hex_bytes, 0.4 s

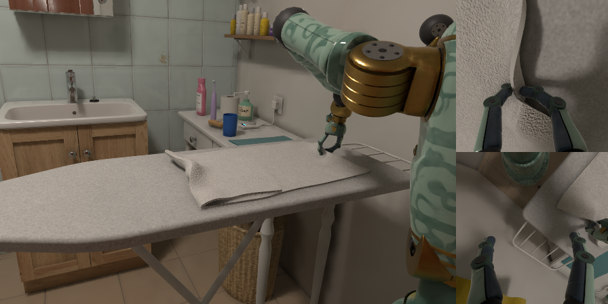R 456 141 787, 0 100 0, -94 0 34, 83, tips 0 -50 96, 0 49 97. L 300 301 909, -8 98 17, 100 8 5, 0, tips 0 -8 86, 0 -19 99. Camera 1195, 2 33 95, 100 -5 0

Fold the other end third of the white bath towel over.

8008018008008007FF0008008008008008008007E073671B72A7BB639FFF800800800800800800
